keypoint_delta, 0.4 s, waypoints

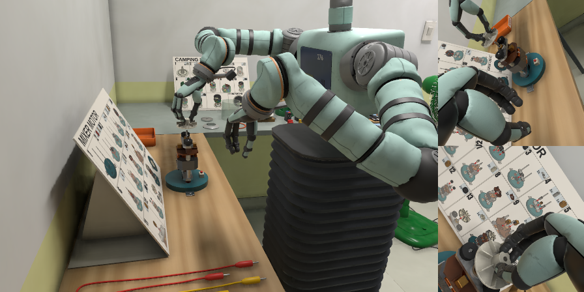R -78 253 858, 0 100 0, -89 0 -46, 10, tips 13 30 103, 20 53 104, 5 52 104. L 56 265 658, 0 100 1, 65 0 -76, 20, tips 13 -23 104, 21 -56 106, 6 -56 106. Base. Camera 452, 1 36 93, 100 -4 0

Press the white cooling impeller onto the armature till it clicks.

R501510500491500494508500503t500507498i499496499m500496498 L499500501498500503504500496t500500500i500501500m500500500 B500500500
